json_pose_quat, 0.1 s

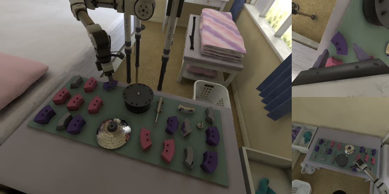R 572 -98 84, 0 3 -100, 74 67 2, 78. Base. Camera 1068 210 604, -63 -12 -76, -26 96 7
{"arm": {"position": [0.572, -0.098, 0.084], "rotation": [0.005, -0.403, -0.915, -0.015], "gripper": 0.078}, "base": [0.000, 0.000, 0.000]}

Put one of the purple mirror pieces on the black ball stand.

{"arm": {"position": [0.572, -0.099, 0.083], "rotation": [0.000, -0.360, -0.933, -0.004]}}
